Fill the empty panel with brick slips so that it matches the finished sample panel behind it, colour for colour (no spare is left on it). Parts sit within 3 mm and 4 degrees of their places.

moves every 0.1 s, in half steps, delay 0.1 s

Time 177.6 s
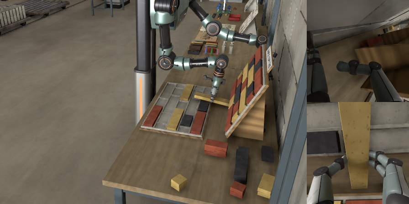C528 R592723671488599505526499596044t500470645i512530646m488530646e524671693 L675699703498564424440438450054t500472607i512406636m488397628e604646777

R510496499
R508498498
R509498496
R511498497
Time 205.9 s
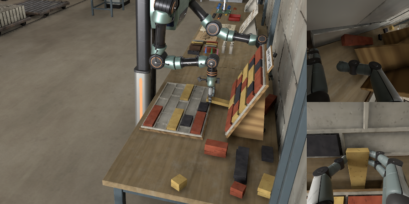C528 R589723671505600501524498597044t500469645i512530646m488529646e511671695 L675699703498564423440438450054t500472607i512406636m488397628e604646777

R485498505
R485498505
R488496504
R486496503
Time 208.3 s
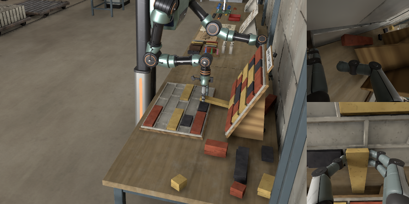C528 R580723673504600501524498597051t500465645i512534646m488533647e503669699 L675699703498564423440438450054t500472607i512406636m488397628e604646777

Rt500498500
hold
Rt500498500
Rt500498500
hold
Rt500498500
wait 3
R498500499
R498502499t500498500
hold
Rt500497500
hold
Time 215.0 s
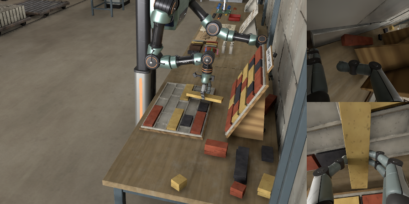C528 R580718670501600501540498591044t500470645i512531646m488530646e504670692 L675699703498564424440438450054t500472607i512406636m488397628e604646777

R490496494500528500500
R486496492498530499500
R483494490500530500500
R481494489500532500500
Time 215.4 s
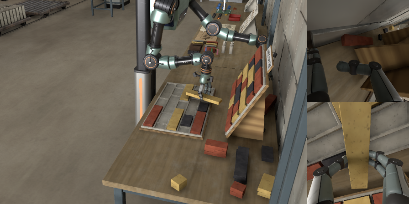C528 R577718668501600501559499581044t500470645i512531646m488530646e503670690 L675699703498564424440438450054t500472607i512406636m488397628e604646777

R481494486500534500500
R480496487500534500500
R480496487500534500500
R481496486500536500500
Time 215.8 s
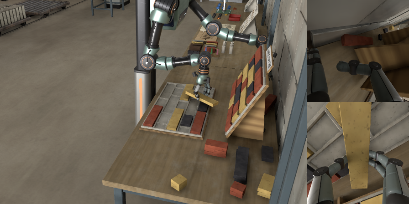C528 R574717665501600501576499565044t500470645i512531646m488530646e498669684 L675699703498564424440438450054t500472607i512406636m488397628e604646777

R481496486500536500500
R480496487500536500500
R480496487500536500500
R481496486500536500500
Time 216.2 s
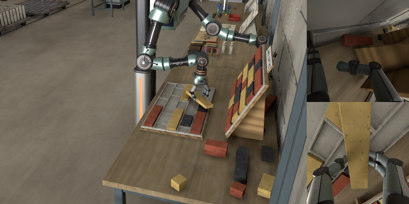C528 R570717662501600500591499542044t500470645i512531646m488530646e493666677 L675699703498564424440438450054t500472607i512406636m488397628e604646777

R480496487500536500500
R480496487500536500500
R480496487500534500500
R480496487500534500500
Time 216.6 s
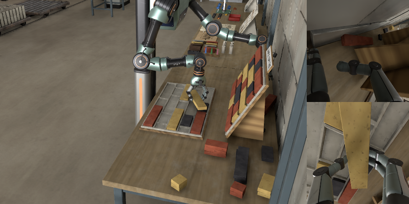C528 R566717660501600500598499518044t500470645i512531646m488530646e489663670 L675699703498564424440438450054t500472607i512406636m488397628e604646777

R481496489500534500500
R481498489498532499500
R483502490498530499500
R485506491500530500500
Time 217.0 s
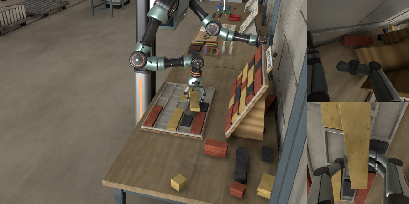C528 R563718657501600499600499493044t500470645i512531646m488530646e484659662 L675699703498564424440438450054t500472607i512406636m488397628e604646777

R489510495500528500500
R494510499500524500500
R496508502500516500500
R498504503
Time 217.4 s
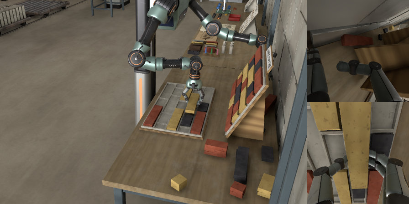C528 R561720656501600499597499475044t500470645i512531646m488530646e482657660 L675699703498564424440438450054t500472607i512406636m488397628e604646777

hold
R499498502
hold
hold
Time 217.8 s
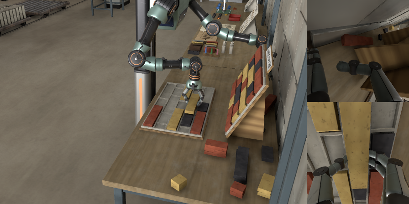C528 R561721656501600499596499473044t500470645i512531646m488530646e482657661 L675699703498564424440438450054t500472607i512406636m488397628e604646777

hold
hold
hold
R500494504
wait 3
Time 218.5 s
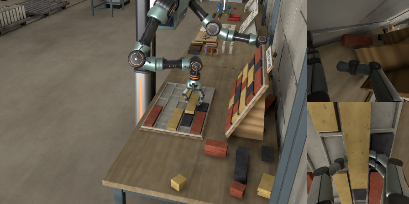C528 R561721656501600499596499473044t500470645i512531646m488530646e482658661 L675699703498564424440438450054t500472607i512406636m488397628e604646777

hold
R497496505500498500500
R499498506
hold
R499498502
hold
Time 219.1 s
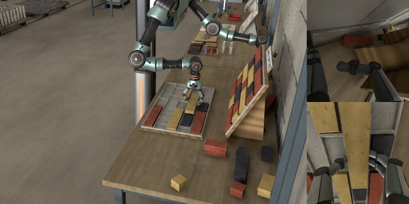C528 R561721656501600500597499474044t500470645i512531646m488530646e482658662 L675699703498564424440438450054t500472607i512406636m488397628e604646777

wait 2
R498498503t500515496i500488497m500488497
Rt500501500i500499500m500499500
Rt500499500i500501500m500501500
R499496502t500498500i500503500m500503500
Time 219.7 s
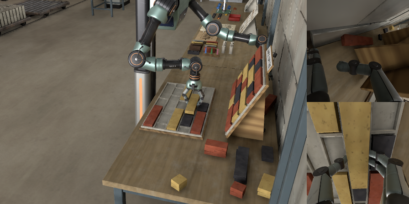C528 R561722656501600499597499474044t500469645i512531646m488531646e482658663 L675699703498564424440438450054t500472607i512406636m488397628e604646777

Rt500497500i500504500m500504500
Rt500494500i500505500m500506500
Rt500494500i500504500
Ri500503500
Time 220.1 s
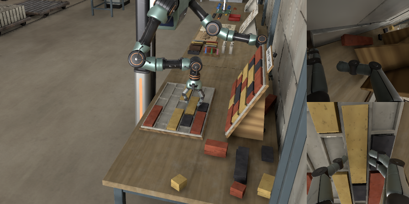C528 R561722657501600499597499474053t500465645i512535646m488535646e482658662 L675699703498564424440438450054t500472607i512406636m488397628e604646777

hold
hold
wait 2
R499496502 L500498504t500529528i500543511m500549519
R499492502 L502500508t500573538m500551519
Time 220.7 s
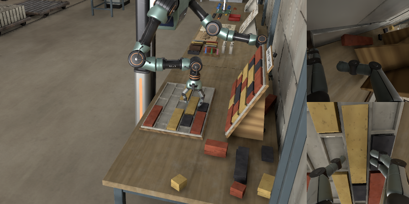C528 R561722656501600499597499474059t500461645i512537646m488538646e482658662 L675699703498564424440438450053t500473608i512407637m488398629e604646777

R499488502 L502500513503506495500t500564532i500535506
R497486501 L500498516506514490500t500546514i500515499m500521502
R497484501 L498496518510520487500t500524501
R498482499 L496496521511522486500
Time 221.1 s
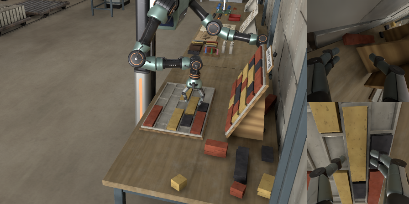C528 R561719656501600499597499474059t500461645i512537646m488538646e482658661 L676700705496567426434443452073t500539646i512449647m488448647e605645777

R498482499 L496498521512524484500
R498480496 L497498524514526485500
R498482496 L498498522514528485500
R500482493 L496500521515528483500
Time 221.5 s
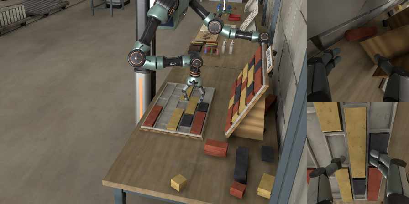C528 R561716656501600499597499474059t500461645i512537646m488538646e482656657 L675700710491574433420455460081t500549645i512451647m488451647e607643777

R499484490 L495500520514528481500
R500488488 L496500518513528482500
R498490487 L497504520515530483500
R499492486 L499504521516530482500
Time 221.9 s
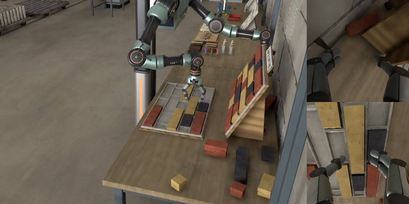C528 R561713653501600499597499474059t500461645i512537646m488538646e482653652 L675701714488582443409469474081t500549645i512451647m488451647e608641776

R498492485 L497506520516530482500
R498492485 L496508518514528481500
R498492485 L497510517513528482500
R497492486 L495512516515528483500
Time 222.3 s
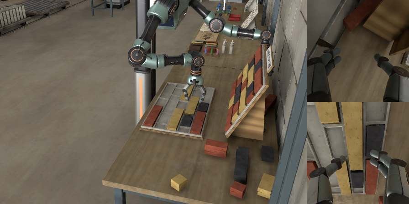C528 R561712650501600499597499474059t500461645i512537646m488538646e482649645 L675703719489589455402484492081t500549645i512451647m488451647e609640775

R497492486 L498510515515528483500
R499492486 L499512513513528482500
R498492487 L498514511512526484500
R497492489 L498512508512524484500
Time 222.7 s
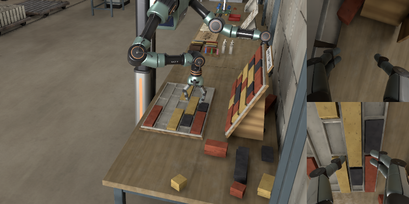C528 R561711646501600499597499474059t500461645i512537646m488538646e483644639 L676706722492594466401496511081t500549645i512451647m488451647e608640773

R498494492 L498508508511522486500
R499496495 L497504505510520487500
L496502502507512493500
hold
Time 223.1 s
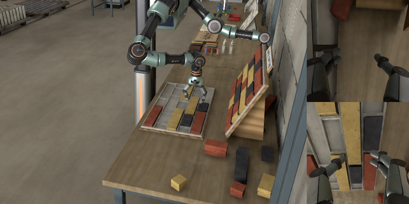C528 R561710644501600499597499474059t500461645i512537646m488538646e483641635 L676708722497597475404504526081t500549645i512451647m488451647e606641771

hold
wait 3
L499498506 B500500499
L501498510 B500500498
L502498513 B500500496
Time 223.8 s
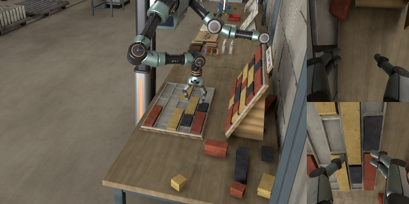C528 R561710644501600499597499474059t500461645i512537646m488538646e483640635 L676708722497597475404504527081t500549645i512451647m488451647e605641770

L502498515500498500500 B499499495
L502498520500496500500 B499499493
L502498524 B499499491
L504496528500496500500 B499499489
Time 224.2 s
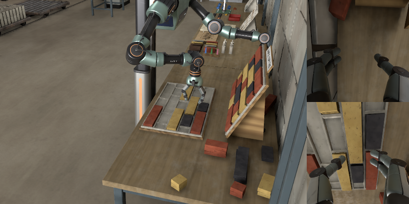C528 R559710643501600499596499473059t500461645i512537646m488538646e481640635 L676708723497597475404504527081t500549645i512451647m488451647e605642770

L506498532500494500500 B499498488
L507498535500494500500 B499498487
L508498537500494500500 B498499486
L510498541498494499500 B498499484
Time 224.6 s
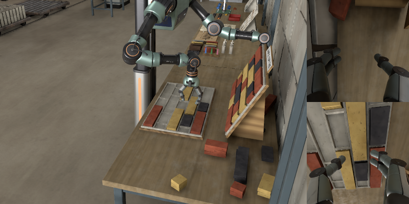C528 R555710641501600499595499469059t500461645i512537646m488538646e477640636 L676708723497597475404504527081t500549645i512451647m488451647e605644770

L508498545498492499500 B498498483
L507498549500492500500 B498498481
R497498501 L510498548500492500500 B498498481
L511498551500492500500 B498498480
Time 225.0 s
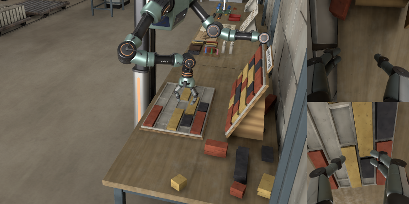C528 R548710639501600499593499464059t500461645i512537646m488538646e470640638 L676708723497597475404504526081t500549645i512451647m488451647e605647771

L513498555500492500500 B498497478
L514498558500490500500 B498497477
L511498558500490500500 B498497477
L512498561500490500500 B497498477
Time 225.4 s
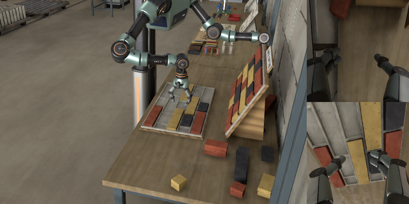C528 R540710637501600499591499459059t500461645i512537646m488538646e462640640 L676708724497597475403504526081t500549645i512451647m488451647e605650772

L513500564500490500500 B497498475
L513498564500490500500 B497497475
L514498562500490500500 B497497475
L515498560500490500500 B497497475
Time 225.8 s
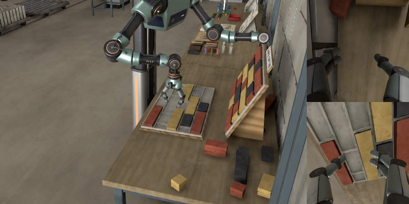C528 R530710635501600499588499452059t500461645i512537646m488538646e453640644 L676708724497597475403504526081t500549645i512451647m488451647e606653773

L514498562500490500500 B498497475
L514500565500490500500 B498497475
L514500565500490500500 B497497474
L514498565500490500500 B497497474
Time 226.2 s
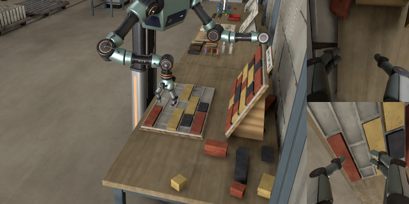C528 R520710633501600499584499446059t500461645i512537646m488538646e444640648 L676708724497597475403504526081t500549645i512451647m488451647e607654776

L513496564500490500500 B497497474
L512498561500490500500 B497498475
L513500559500490500500 B497498476
L513500559500490500500 B498498477
